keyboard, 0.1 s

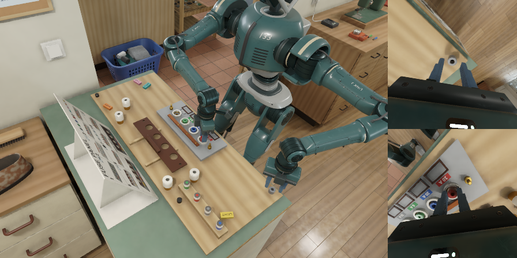R 82 818 736, 0 100 0, 17 0 -99, 23. L 331 824 513, 0 100 0, 92 0 -39, 39. Base. Camera 873, 4 73 69, 100 -5 0

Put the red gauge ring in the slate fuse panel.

R> f2 x14 L> f4
